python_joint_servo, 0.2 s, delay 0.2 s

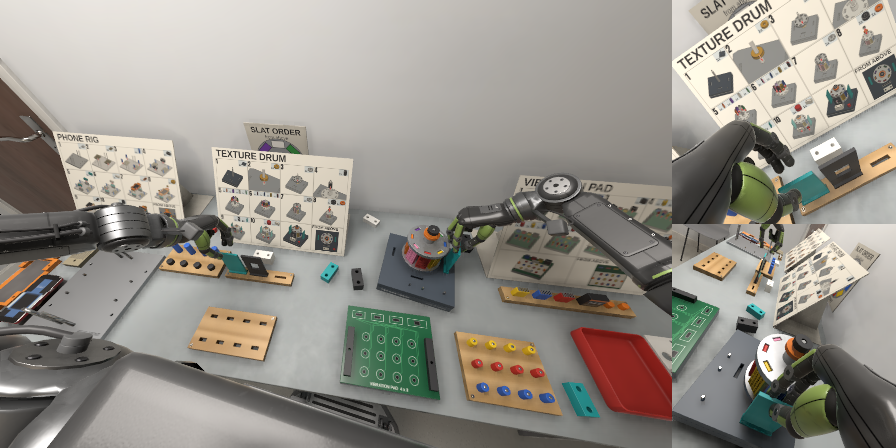R joints 71 45 -73 70 118 -76 -61, 509 -204 134, -18 11 -98, 14 99 9, 0, tips 16 37 124, 28 50 125, 4 52 125, -11 43 56, -22 42 51. L joints 26 108 -54 132 51 -29 66, 347 383 140, 1 -15 -99, -99 -11 0, 25, tips 15 -27 124, 24 -67 125, 6 -67 125, -10 -40 66, -21 -39 60. Torso joints 443. Base. Camera 96 21 610, 64 16 -75, 25 -97 0
right.servo_j([1.231, 0.784, -1.277, 1.220, 2.067, -1.325, -1.072])
right.gripper.move(0.000)
right.move_thumb(0.016, 0.037, 0.124)
right.move_index(0.028, 0.050, 0.125)
right.move_middle(0.004, 0.052, 0.125)
right.move_ring(-0.011, 0.043, 0.056)
right.move_little(-0.022, 0.042, 0.051)
left.servo_j([0.454, 1.894, -0.944, 2.299, 0.892, -0.502, 1.143])
left.gripper.move(0.025)
left.move_thumb(0.015, -0.027, 0.124)
left.move_index(0.024, -0.067, 0.125)
left.move_middle(0.006, -0.067, 0.125)
left.move_ring(-0.010, -0.040, 0.066)
left.move_little(-0.021, -0.039, 0.060)
torso.move(0.443)
base.move(0.000, 0.000, 0.000)

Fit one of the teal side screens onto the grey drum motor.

right.servo_j([1.217, 0.776, -1.283, 1.205, 2.060, -1.321, -1.083])
right.move_thumb(0.021, 0.071, 0.107)
right.move_index(0.019, 0.035, 0.117)
right.move_middle(0.005, 0.038, 0.117)
right.move_little(-0.021, 0.041, 0.052)
left.servo_j([0.453, 1.892, -0.941, 2.298, 0.895, -0.504, 1.141])
left.move_thumb(0.015, -0.026, 0.124)
left.move_ring(-0.010, -0.040, 0.067)
